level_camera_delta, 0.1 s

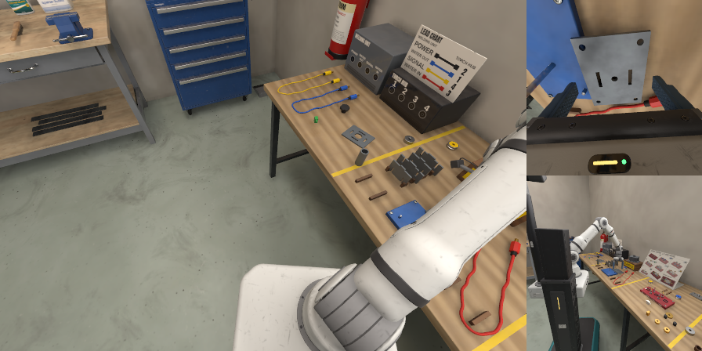R 603 664 324, -6 95 -31, 92 18 36, 110. Base. Head 4 54. Camera 712, 0 81 59, 100 0 0

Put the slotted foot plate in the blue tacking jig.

R499503500500500500500 B500500500
